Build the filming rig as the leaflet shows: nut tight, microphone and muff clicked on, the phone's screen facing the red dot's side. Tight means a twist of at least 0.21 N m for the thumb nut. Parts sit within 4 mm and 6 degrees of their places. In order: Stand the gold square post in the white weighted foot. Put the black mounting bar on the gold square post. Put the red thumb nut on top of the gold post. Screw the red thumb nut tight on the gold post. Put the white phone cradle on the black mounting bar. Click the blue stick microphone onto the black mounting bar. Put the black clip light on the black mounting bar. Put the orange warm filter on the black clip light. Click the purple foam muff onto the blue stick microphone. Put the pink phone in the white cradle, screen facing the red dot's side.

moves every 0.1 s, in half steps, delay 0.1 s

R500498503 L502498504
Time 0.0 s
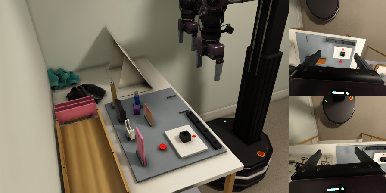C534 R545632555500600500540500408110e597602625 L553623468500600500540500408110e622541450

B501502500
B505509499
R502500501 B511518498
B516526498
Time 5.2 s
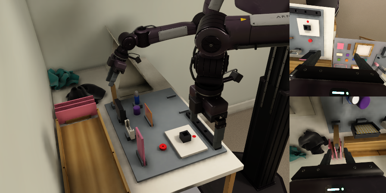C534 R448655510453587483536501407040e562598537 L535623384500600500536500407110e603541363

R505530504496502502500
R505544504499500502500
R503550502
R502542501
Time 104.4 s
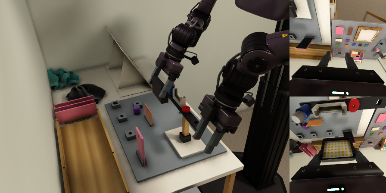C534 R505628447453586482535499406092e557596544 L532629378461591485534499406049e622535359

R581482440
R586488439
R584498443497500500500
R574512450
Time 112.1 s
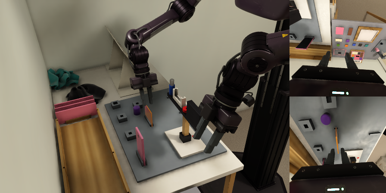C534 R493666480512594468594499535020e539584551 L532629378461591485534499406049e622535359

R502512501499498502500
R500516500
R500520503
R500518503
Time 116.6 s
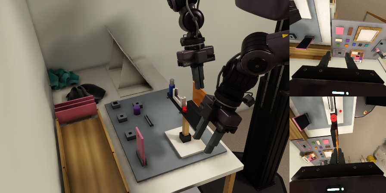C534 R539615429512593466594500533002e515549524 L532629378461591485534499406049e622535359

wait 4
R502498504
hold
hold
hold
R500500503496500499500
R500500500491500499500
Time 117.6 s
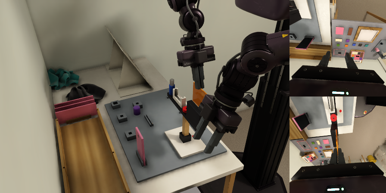C534 R539615428512593466594500533002e515548524 L532629378461591485534499406049e622535359

R501502498
R502504501
R502506501
R502508501
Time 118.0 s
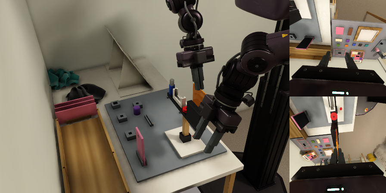C534 R538616428513592462594501533002e515550526 L532629378461591485534499406049e622535359

R501506506
R500502507
R501504506502500501500
R502506501506500502500
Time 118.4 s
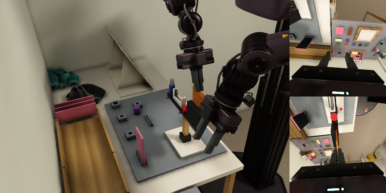C534 R538617428513592462594501533002e515551527 L532629378461591485534499406049e622535359

R501506498508500503500
R504506498508500503500
R503508500
R502510501502500501500
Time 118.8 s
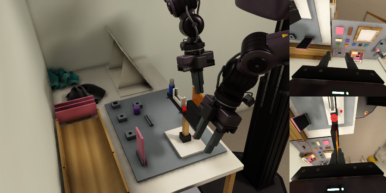C534 R538619427511594467594500534002e516550522 L532629378461591485534499406049e622535359

R500510503
R500508503
R502508504
R503510502
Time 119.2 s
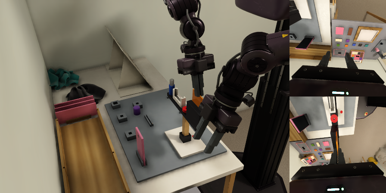C534 R538622427511594468594500533002e516551522 L532629378461591485534499406049e622535359

R503510502
R502508504
R502508504
R502510504
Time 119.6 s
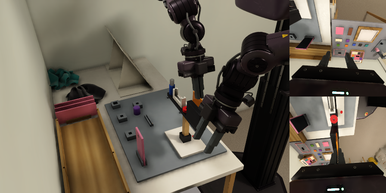C534 R539624427511594468594501534002e516552522 L532629378461591485534499406049e622535359

R502510504
R502510504
R500510503
R500510503
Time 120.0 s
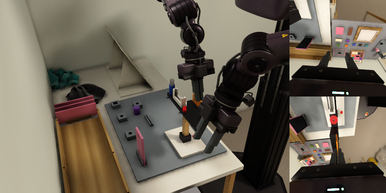C534 R539627427511594468594501534002e517553522 L532629378461591485534499406049e622535359

R500510503
R500510503
R500510503
R502508501
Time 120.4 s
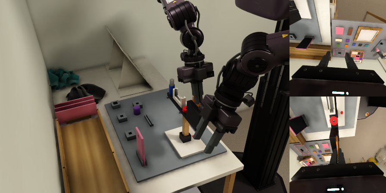C534 R538629427511594468594500534002e517554522 L532629378461591485534499406049e622535359

R502508501
R502506501
R502504504
R501504506
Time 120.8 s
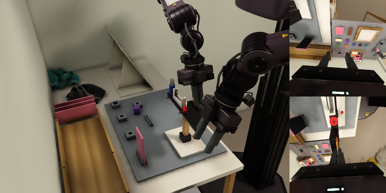C534 R538631427511594467594501534002e518555521 L532629378461591485534499406049e622535359

hold
hold
R500498503 L500492503
hold
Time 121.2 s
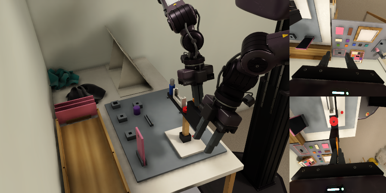C534 R539631427511594468594501534002e518555522 L532629378461591485534499406049e622535359

hold
hold
R502500504500500500514
R502500504500500500509
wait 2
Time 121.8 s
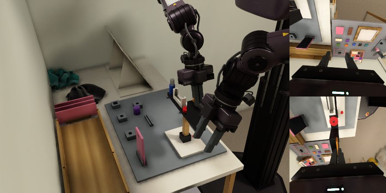C534 R539631427511594468594500534002e518555521 L532628378461591485534499406049e622534359

hold
hold
R502494501
R502480504
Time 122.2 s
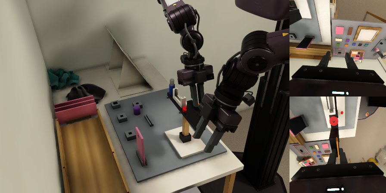C534 R538631427511594468594500534011e518555521 L532628378461591485534499406049e622534359

R499470509500502500500
R483468523500506500500
R470474538500512500539
R454492556500518500500
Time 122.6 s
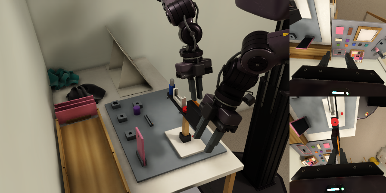C534 R536625430510594467595500530011e516553524 L532628378461591485534499406049e622534359

R444506570500524500500
R439516577500528500500
R437520580500530500500
R434524583500532500500e507498579
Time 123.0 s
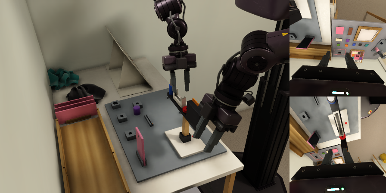C534 R523627445503594466599500511042e515554540 L532628378461591485534499406049e622534359

R433530585500534500500e511498577
R434538580500534500500e516502569
R435542576500532500500
R437546573500530500500
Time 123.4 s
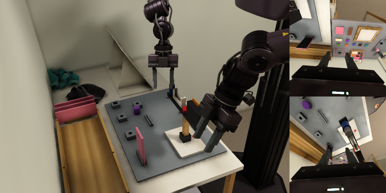C534 R508635463495594467599500485050e518554557 L532628378461591485534499406049e622534359

R441550571500530500500
R442552569499528502500
R441554571499524502500
R443560568500516500500
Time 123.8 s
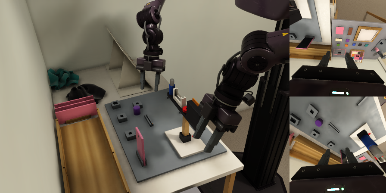C534 R494647478488594468593500464050e522556568 L532628378461591485534499406049e622534359

R446566560500508500500e506508502
R454574553
R460578548
R477576538
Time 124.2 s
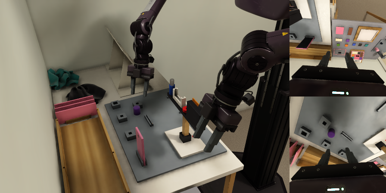C534 R482663491486594469591500459050e525558570 L532628378461591485534499406049e622534359

R487568528
R495550514
R499532504
R503516502
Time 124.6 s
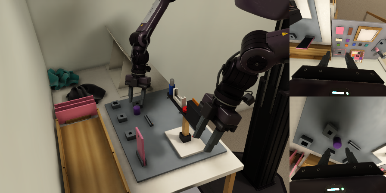C534 R479676496486594469591500459050e526564565 L532628378461591485534499406049e622534359

hold
hold
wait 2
R500498500
R501498498
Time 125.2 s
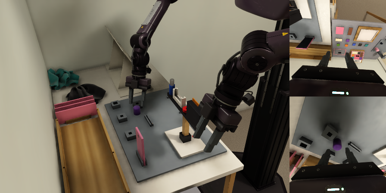C534 R479678496486594469591500459050e526565564 L532628378461591485534499406049e622534359

hold
hold
R502500501
R500512497
R499524492499500502500
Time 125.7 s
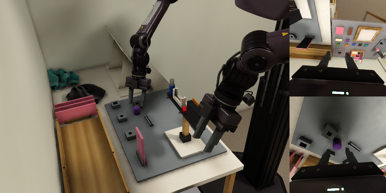C534 R479678496486594469591500459050e526565564 L532628378461591485534499406049e622534359

R498534493
R498538499
R500532500
R502522501
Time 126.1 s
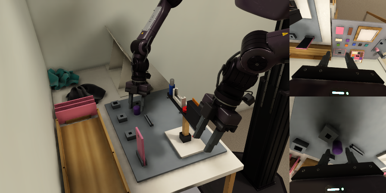C534 R478685494486594469591500459050e527570558 L532628378461591485534499406049e622534359

R502512504
hold
hold
R502498501500500500460
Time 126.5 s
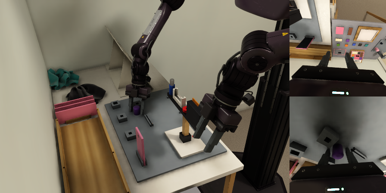C534 R478688494485594469591500459050e528571556 L532628378461591485534499406049e622534359

R502498501500500500460
R502498501500500500460
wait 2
R502498501500500500463
hold
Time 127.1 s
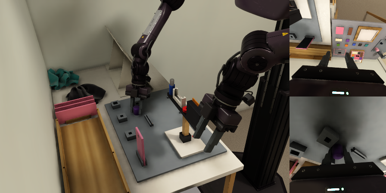C534 R478688494486594469591500459033e527571556 L532628378461591485534499406049e622534359

hold
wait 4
R503482500
R504462498e488478516
R502440501
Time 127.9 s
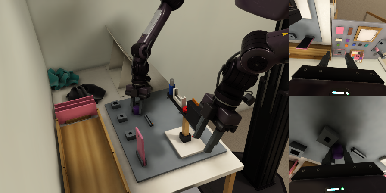C534 R478687494486594469591500459033e527571557 L532628378461591485534499406049e622534359

R502424501
R504410501
R511402498
R520400493
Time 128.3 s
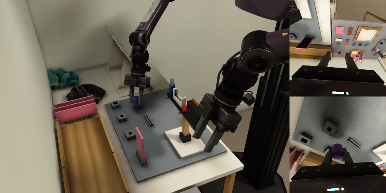C534 R479671494485594469591501459033e525562566 L532628378461591485534499406049e622534359

R529404487e496460529
R535406483e495462524
R544412480e499470519
R553420475e498478513
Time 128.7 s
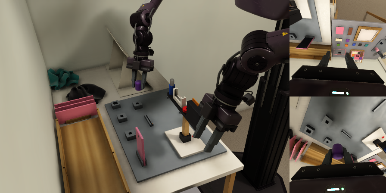C534 R483652492485594469591501459033e525553575 L532628378461591485534499406049e622534359

R561426470e495482504
R571434468500500500500
R578444461
R582460459
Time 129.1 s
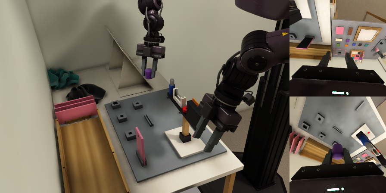C534 R497633485485594469591501458033e525549577 L532628378461591485534499406049e622534359

R581476460
R568490465
R552500476
R531508488
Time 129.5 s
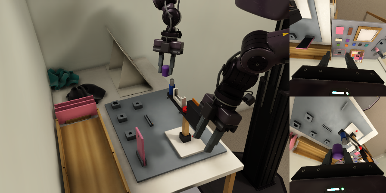C534 R514627476485594469591501458033e522551571 L532628378461591485534499406049e622534359

R514512498
R506508502
R502504504
R500502503
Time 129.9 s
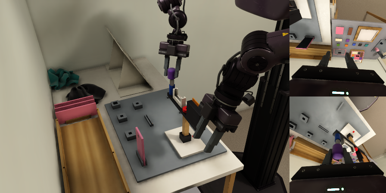C534 R518629474485594469591501459033e522553569 L532628378461591485534499406049e622534359

hold
hold
R503500502
hold
R503498502
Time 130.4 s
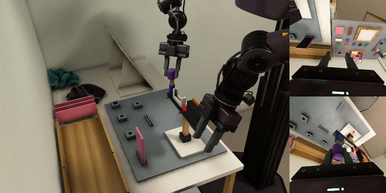C534 R518629474485594469591501459033e522553569 L532628378461591485534499406049e622534359

hold
hold
hold
R503500500
R504502498498500499500
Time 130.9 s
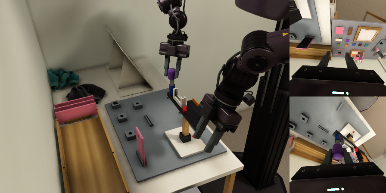C534 R519629474485594469591501459033e522553569 L532628378461591485534499406049e622534359

R504504498
R503506500
R502508501
R502508501
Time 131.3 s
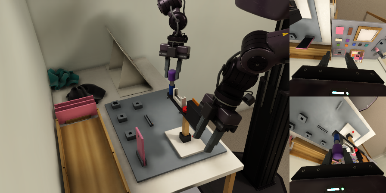C534 R519630473486594468591500459033e522554569 L532628378461591485534499406049e622534359

R502508501
R502508501
R502512501 L502500501
R503512500e498498496
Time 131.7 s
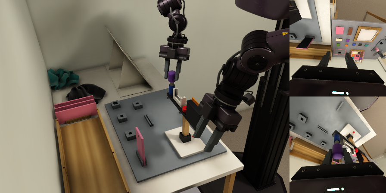C534 R519632473485594469591500459033e523555569 L532628378461591485534499406049e622534359

R504514501
R502510501
R503508502
R503508502
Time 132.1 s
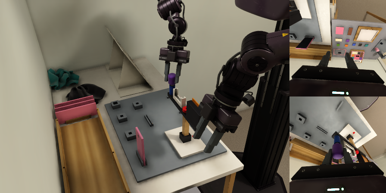C534 R519635473486594468591500459033e523555569 L532628378461591485534499406049e622534359

R502512501
R502514501
R503514500
R503494500
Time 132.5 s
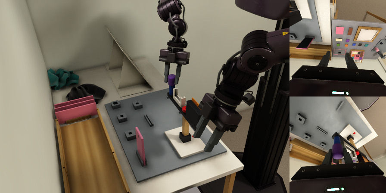C534 R518636473485594468591500459033e523555569 L532628378461591485534499406049e622534359

hold
hold
hold
hold
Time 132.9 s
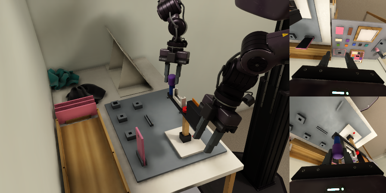C534 R519635473486594468591500459033e523555569 L532628378461591485534499406049e622534359

hold
R500498503
R500500500
R502502501
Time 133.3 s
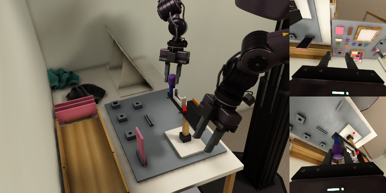C534 R519635473486594468591500459033e523555569 L532628378461591485534499406049e622534359

R502506504
R502508504
R502510504
R503510502501500498500
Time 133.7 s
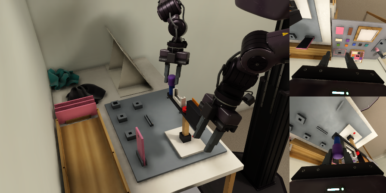C534 R518636473485594468591500459033e523556569 L532628378461591485534499406049e622534359

hold
hold
hold
R504508501
R504512501
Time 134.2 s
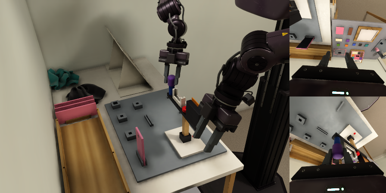C534 R518637473486594468591500458033e523556569 L532628378461591485534499406049e622534359

R506516499
R507518498
hold
hold
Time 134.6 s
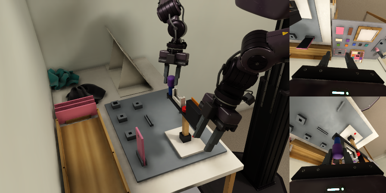C534 R518638474485594468591500458033e523556569 L532628378461591485534499406049e622534359

hold
R508516496
R508520496
hold
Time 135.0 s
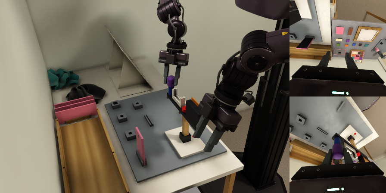C534 R518638474485594468591500458033e523556569 L532628378461591485534499406049e622534359

R508520496
hold
hold
R501500498500500500500 L501494498
hold
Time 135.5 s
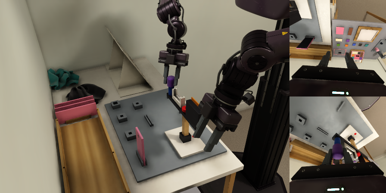C534 R518638474485594468591500458033e524556569 L532628378461591485534499406049e622534359

hold
hold
hold
R502498504 L502494501
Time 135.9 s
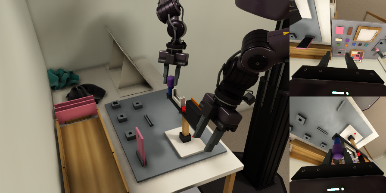C534 R518638473485594468591500458033e524556570 L532627378461591485534499406049e622534359

R500498503
hold
hold
hold
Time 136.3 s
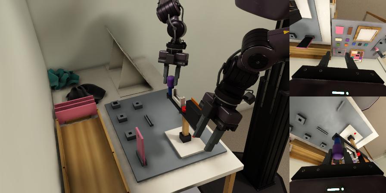C534 R518638474485594468591500458033e524556570 L532627377461591485534499406049e622534359

R502500504500500500515
R502500504500500500509
hold
hold
hold
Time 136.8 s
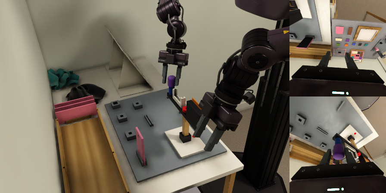C534 R518638474485594468591500458047e524556570 L532627378461591485534499406049e622534359

R502498501
R503494502 L496500509500500500538
R506490502501500498500 L483502520
R506474502501502498500 L466506532
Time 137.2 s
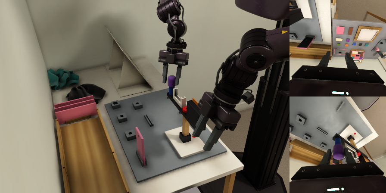C534 R518637474486594468591500458042e524556570 L531627379461591485534499406049e622534359

R500442503500508500500 L453510547501500498500
R488426513499516502511 L441514561502500497500
R475434531499524502500 L429518567501500496500
R466454547497532500500 L425522569e393522541
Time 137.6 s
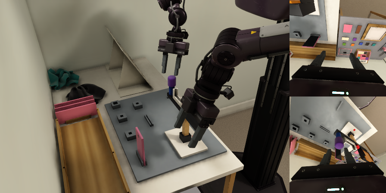C534 R516625475482594469587500450042e522552570 L519630389463592486534500406086e608538361

R454478556496536502500 L424524571501500498500e396518550
R448498558498536503500 L426524570502500497500
R450510555498536503500 L430526568502500497500
R453518555498536503500 L434530563502500497500
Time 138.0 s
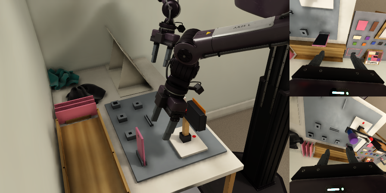C534 R506621487473593473570500429053e526548579 L502636405465593487534500406087e585543372

R451524556498536503500 L438534558
R451530556498536503500e515490523 L444540553501500498500
R454532556499534504500e514494518 L451544546501498498500
R461530550500528503500 L465542534
